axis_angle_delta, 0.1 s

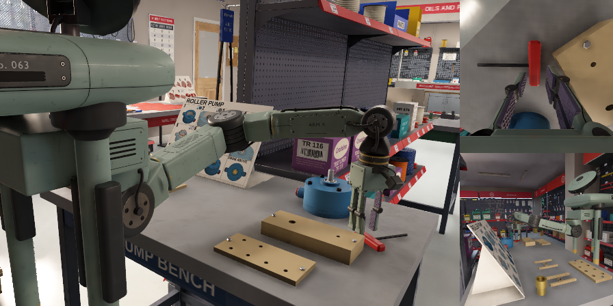R 668 -347 44, 0 0 -100, -82 57 0, 35. Base. Camera -161 -561 399, 78 58 -24, 61 -79 3

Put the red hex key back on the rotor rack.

position: 0.0 0.0 -0.4; rotation: -0.19 -0.27 0.95 0.5
